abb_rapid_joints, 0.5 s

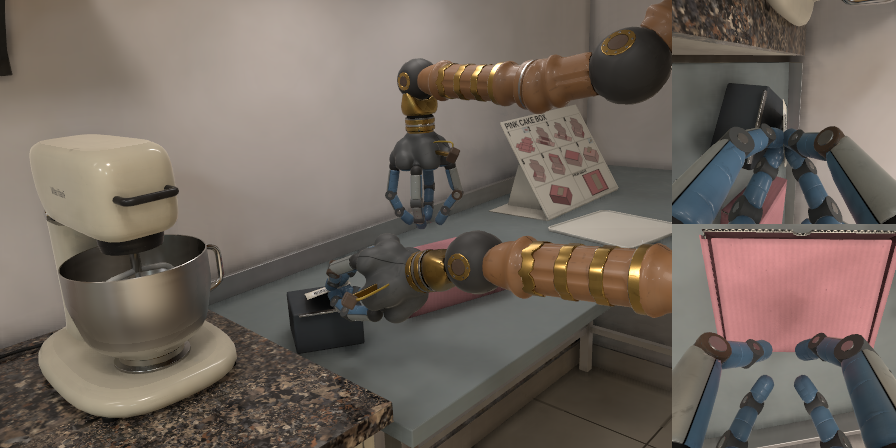R joints -58 49 70 73 -45 -93 -35, 714 17 1004, 0 0 -100, 88 48 0, 44, tips 0 -32 179, 31 0 179, 0 31 179, -31 0 179. L joints -27 -26 28 107 5 -13 -127, 615 355 980, 94 3 -34, 22 72 66, 0, tips 0 10 178, 10 0 178, -1 -9 179, -11 1 178. Torso joints 605. Base. Camera -85 955 1351, 73 -63 -27, -67 -74 -8
T_ROB_R: MoveAbsJ [-58.2,48.7,70.4,73.2,-45.1,-92.6,-35.0], vmax, fine, tool0;
T_ROB_R: g_MoveTo 43.5;
T_ROB_R: Set_thumb [0.0,-31.9,178.9];
T_ROB_R: Set_index [31.2,-0.1,178.5];
T_ROB_R: Set_middle [0.0,31.2,178.5];
T_ROB_R: Set_ring [-31.3,0.2,178.7];
T_ROB_L: MoveAbsJ [-26.7,-26.3,28.1,107.0,4.9,-13.5,-127.4], vmax, fine, tool0;
T_ROB_L: g_MoveTo 0.0;
T_ROB_L: Set_thumb [0.0,10.0,178.5];
T_ROB_L: Set_index [10.4,-0.1,178.3];
T_ROB_L: Set_middle [-0.6,-9.1,179.0];
T_ROB_L: Set_ring [-11.1,1.0,178.4];
Set_torso [604.6];
Set_base [0.0,0.0,0.0];

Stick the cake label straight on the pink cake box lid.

T_ROB_R: g_MoveTo 43.8;
T_ROB_R: Set_thumb [0.0,-32.2,179.0];
T_ROB_R: Set_index [31.6,-0.1,178.7];
T_ROB_R: Set_middle [0.0,31.6,178.5];
T_ROB_R: Set_ring [-31.4,0.2,178.7];
T_ROB_L: MoveAbsJ [-27.0,-26.4,28.6,109.0,4.8,-15.4,-127.1], vmax, fine, tool0;
T_ROB_L: Set_thumb [0.0,-4.0,170.5];
T_ROB_L: Set_index [-11.9,0.0,163.2];
T_ROB_L: Set_middle [1.4,15.9,162.0];
T_ROB_L: Set_ring [12.1,0.0,163.2];
Set_base [0.1,0.0,0.0];
